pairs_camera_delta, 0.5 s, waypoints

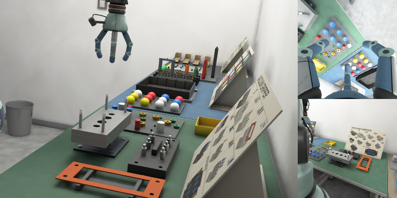R -128 -149 1282, -12 97 23, -8 -24 97, 91, tips 0 -59 147, 44 26 147, -44 26 147. Base. Camera 401, 10 -96 -24

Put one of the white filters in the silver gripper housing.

position x=+27 y=+100 z=+65 rotation rx=+0.9 ry=-3.4 rz=-1.3 grip=-39 thumb thumb_x=+0 thumb_y=+20 thumb_z=+0 index index_x=-19 index_y=-11 index_z=+0 middle middle_x=+19 middle_y=-11 middle_z=+0
